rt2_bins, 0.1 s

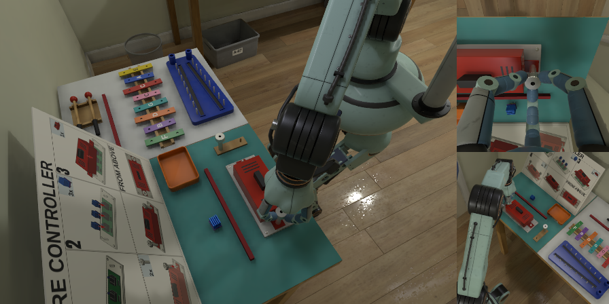R 395 355 870, 0 0 -100, 41 91 0, 19, tips 0 -18 146, 15 9 146, -15 8 146. Camera 573 555 1420, -19 -56 -81, -94 33 -1

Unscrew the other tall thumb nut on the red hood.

0 128 128 128 128 128 166 248 128 128 128 128 128 128 128 128 128
